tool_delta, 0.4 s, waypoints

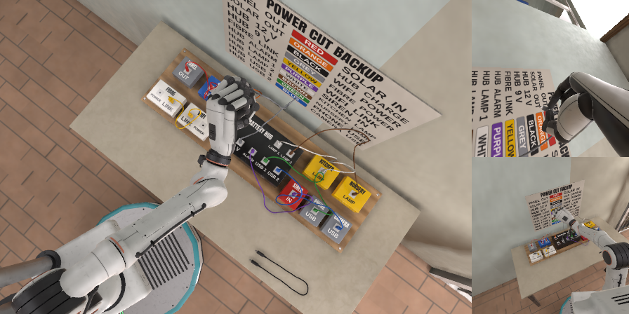R 43 833 309, 73 17 67, -44 -63 64, 0, tips 25 52 154, 27 78 157, 10 64 91, -14 60 81, -31 59 73. Base. Camera 1277, 0 99 15, 100 0 0

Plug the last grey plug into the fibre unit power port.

R645559493511496489500t500504498i500497499m500500500r500501499l501500500 B500500500
